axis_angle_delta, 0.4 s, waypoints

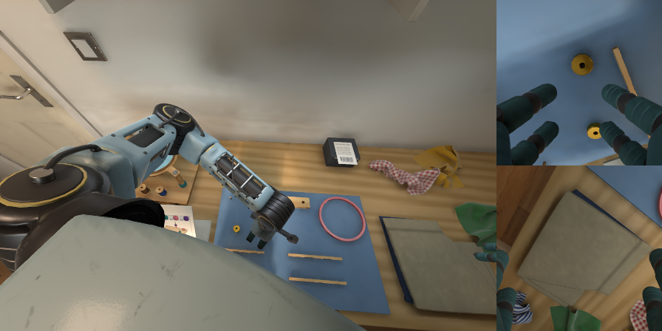R 378 -441 282, 0 0 -100, 50 87 1, 112, tips 19 -66 131, 19 66 131, -19 66 131, -19 -66 131. L 267 67 85, 0 10 -100, -100 6 0, 36, tips 19 26 131, 19 -26 131, -19 -26 131, -19 26 131. Base. Head 29 57. Camera 114 31 717, 47 26 -84, 48 -88 0

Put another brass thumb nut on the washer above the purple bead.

right position: 0.0 0.0 0.0; rotation: -0.91 -0.38 0.16 0.1; index: 0.0 0.0 0.0; middle: 0.0 0.0 0.0; ring: 0.0 0.0 0.0
left position: -0.6 -0.5 -2.8; rotation: -0.99 -0.12 -0.08 0.4; gripper: 3.6; thumb: 0.0 0.0 0.0; index: 0.0 0.1 0.0; middle: 0.0 0.0 0.0; ring: 0.0 0.0 0.0
base: 0.0 0.0 0.0
head: 0.0 -0.1
